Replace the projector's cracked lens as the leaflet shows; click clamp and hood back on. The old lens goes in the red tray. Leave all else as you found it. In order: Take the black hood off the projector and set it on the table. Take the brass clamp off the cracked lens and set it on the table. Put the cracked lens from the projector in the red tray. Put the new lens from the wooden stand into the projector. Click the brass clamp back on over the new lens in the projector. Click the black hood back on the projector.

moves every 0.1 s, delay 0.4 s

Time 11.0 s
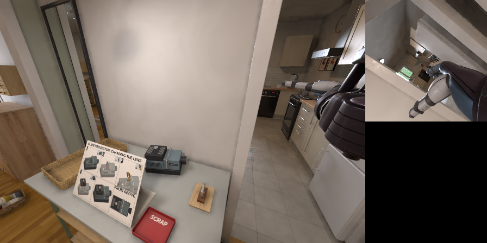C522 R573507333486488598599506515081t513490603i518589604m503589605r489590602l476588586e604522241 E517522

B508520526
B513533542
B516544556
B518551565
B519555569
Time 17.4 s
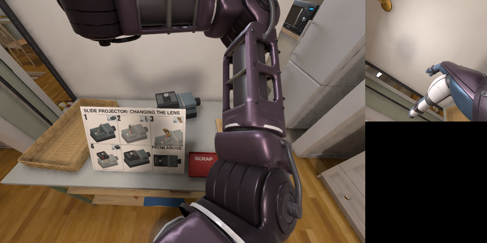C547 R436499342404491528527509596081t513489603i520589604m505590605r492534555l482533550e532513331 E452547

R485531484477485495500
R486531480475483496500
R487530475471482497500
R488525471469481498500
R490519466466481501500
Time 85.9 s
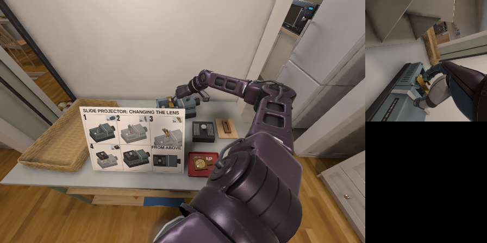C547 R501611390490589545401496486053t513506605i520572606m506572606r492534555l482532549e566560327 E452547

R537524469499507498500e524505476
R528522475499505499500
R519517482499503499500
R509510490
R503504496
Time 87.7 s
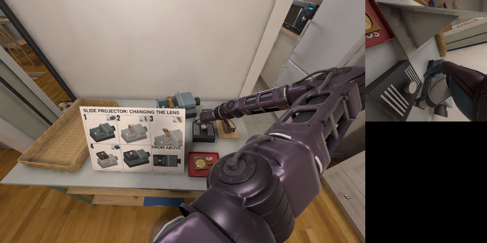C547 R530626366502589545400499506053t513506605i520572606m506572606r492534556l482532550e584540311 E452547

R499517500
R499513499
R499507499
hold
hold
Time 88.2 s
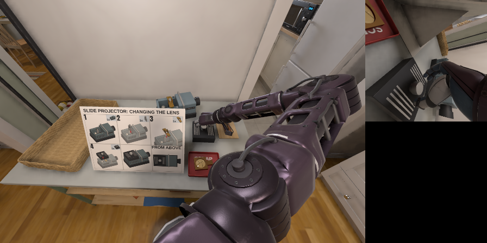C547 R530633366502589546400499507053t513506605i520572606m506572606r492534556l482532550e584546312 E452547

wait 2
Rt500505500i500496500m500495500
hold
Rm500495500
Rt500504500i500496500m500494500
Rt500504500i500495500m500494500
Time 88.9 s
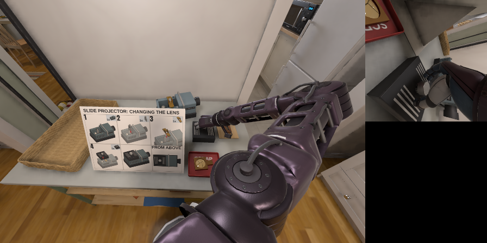C547 R530637366502589546400499507053t513506605i520572606m506572606r492534556l482532550e583550313 E452547

Rt500504500i500495500m500494500
Rt500504500i500494500m500494500
Rt500504500i500494500m500494500
Rt500504500i500494500m500494500
Rt500505500i500493500m500494500
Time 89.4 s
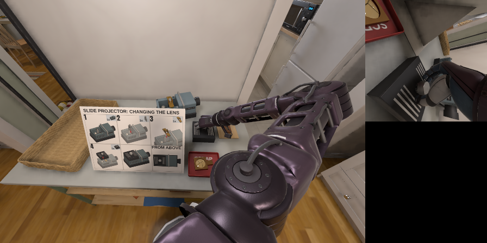C547 R530637366502589546400499507040t513512605i520566606m506564606r492534556l482532550e583550313 E452547

Rt500502500i500493500m500494500
Rt500500499m500499499
Rt500509498i499496498m499496497r500500499
Rt501518496i499494498m499494497r500500497l500501498
Rt502521495i499493497m499492497l501500498
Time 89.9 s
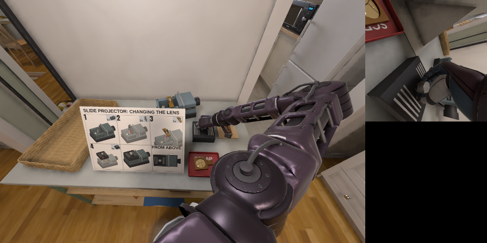C547 R530637366502589546400499507027t513517605i520557606m506556606r492534556l482532550e583550313 E452547

Rt502516497i499494498m500494498l501500498
Ri499493498m500493498r500500498l501501498
R498498499i499492498r500500498l501500498
R498492499m500492497r500500498l500500498
R499483500t501516496r500500498l500500498
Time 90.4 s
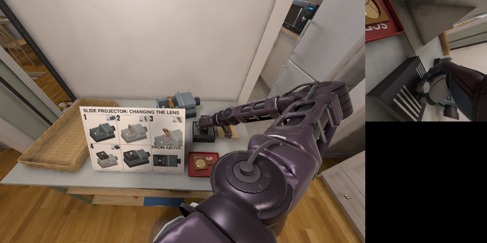C547 R530637366502589546400499507024t512518604i520555606m505554605r492534553l482533548e583550313 E452547

R499473501500499499500r500500498
R497464502500498500500t500517496r500500498l500501498
R495455506500496500500t501519495i498490497m499491496r500501498
R493447510500495500500t501520494
R489445517500495500500l500501499e500484495
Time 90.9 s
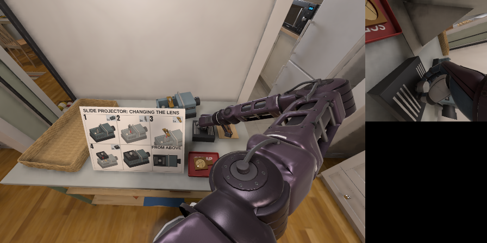C547 R530634366502589546400499507024t513519605i520555606m506554606r492534551l482533545e584547312 E452547

R483447523500495500500r500501499
R477452529500494500500i498489497
R471460533500493500500
R464468536501493500500
R458476537501494500500
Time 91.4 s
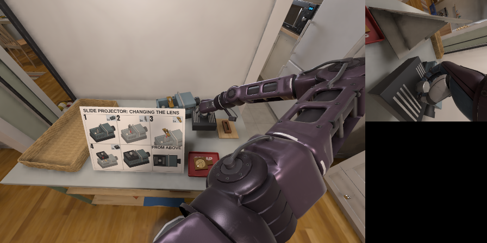C547 R527612370500589546400499500023t513519604i520555606m505554605r492535548l482534543e584535309 E452547

R454485535501494500500
R452492533500494501500
R448500529500495501500
R445507525501495500500
R445514518502495499500
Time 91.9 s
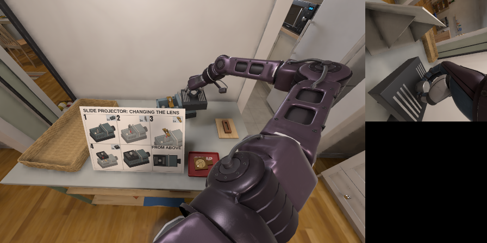C547 R513593387495589546401500489023t513519604i519556606m505554605r492535547l482535543e576543320 E452547

R449518513502495500500
R463522507
R478523504501498500500t500519495r499501499
R491520501
R497515499
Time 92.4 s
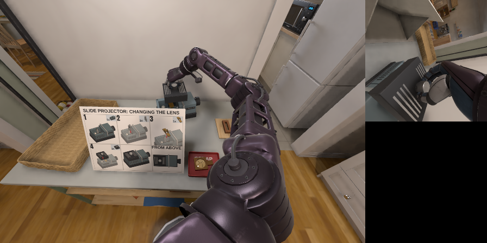C547 R488595401490589544402499480023t513519604i519556606m505554605r492535547l482535543e550565335 E452547

R500508498
hold
R500499499501500500500
hold
hold
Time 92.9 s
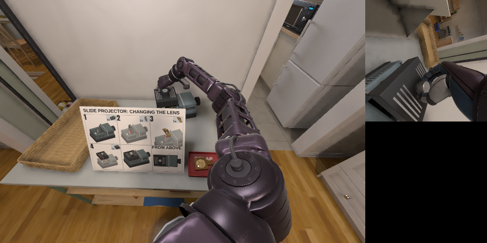C547 R477606404489589544403499477023t512519604i519555606m505554605r491536547l482535543e539571337 E452547

hold
hold
R500498498
R500498497
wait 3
R500499498499500500500
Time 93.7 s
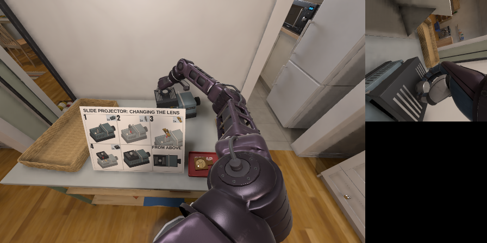C547 R477606404489589545403500477023t512519604i519555606m505554605r491536547l482535543e539571337 E452547

R500499498498499500500
R500499499497498500500
R500500499496498500500
R500501499
R500503498498500500500
R501503499
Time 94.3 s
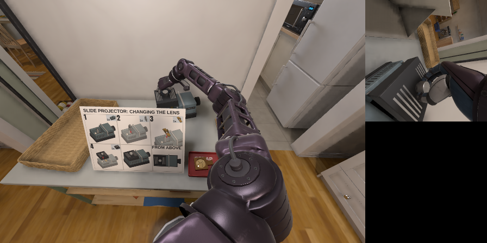C547 R477606403489589543403499476023t512519604i519555606m505554605r491536547l482535543e539571337 E452547

R500504498
R500505499
R501505499
R502504499
R502504498
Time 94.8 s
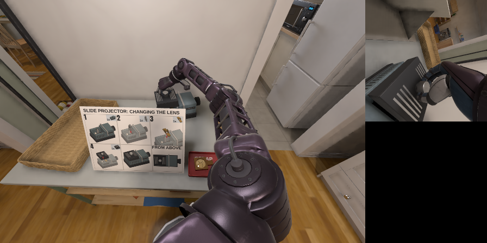C547 R478608403488591539403498475023t512519604i519555606m505554605r491536547l482535543e537571337 E452547

R501504498
R500504499
R500505499
R500505498
R500505498
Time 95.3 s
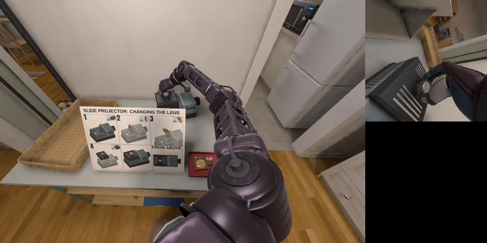C547 R478611403488591539403498475023t512519604i519555606m505554605r491536547l482535543e537572337 E452547

hold
hold
Rt502515496i499492497m500493498
Rt501505499i500497499m500498499
R500503499t500499500i500501500m500501500
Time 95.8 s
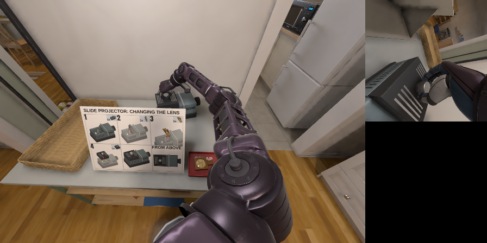C547 R478612404488591540403498475023t511519604i519555606m504554605r491536547l482535543e536573337 E452547

R500501499t500497500i500503500m500503500
R500496499t500495500i500505500m500505500
R500488498t501484500i500520500m500519500r500499503l500500502
R500477498t502485500i500522499m501520499l500499503
R500469495t502490500i500515499m501515499r500498506l501498505
R503463483i500504500m501505500r500500504l500499503
R505462469r500500503l500500503e534486495
R509468454r500500502l500500501e548483489
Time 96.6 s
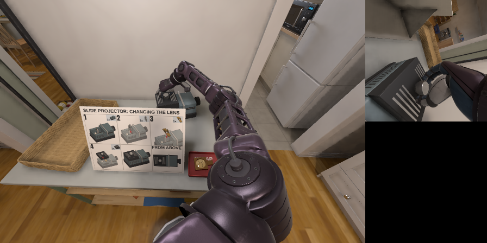C547 R478610403488591539403498475046t511508605i519568606m504567606r491535548l482535544e536572337 E452547

R511477445l500500501
R511485442i501500500r500500502l501500501
R509488446
R507491456r500500501
R504492469l500500501
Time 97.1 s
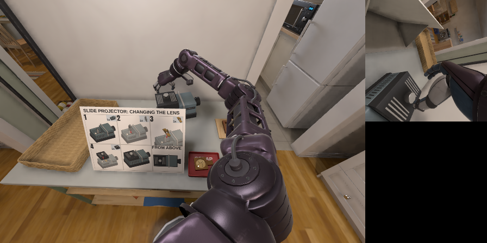C547 R480594391488591540403498475062t513502604i519576606m505576606r491534554l482533548e549566336 E452547

R502495483
R500498493
hold
hold
hold
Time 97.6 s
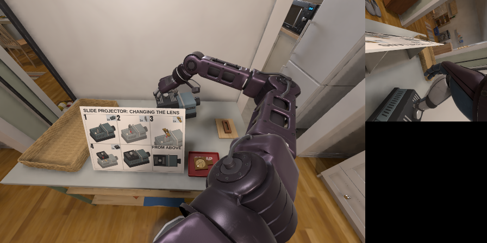C547 R484588370488591540403498475062t513502604i520577606m505576606r491534555l482533550e566555328 E452547

hold
hold
hold
R499500500
hold
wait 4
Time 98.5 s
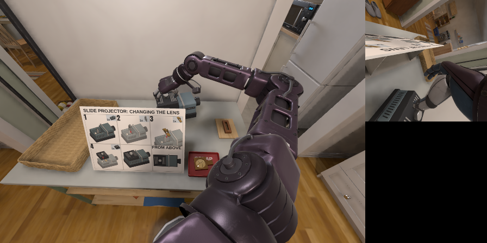C547 R484588369488591539403498475062t513502604i520577606m505576606r491534555l482533550e567554328 E452547

hold
hold
hold
hold
hold
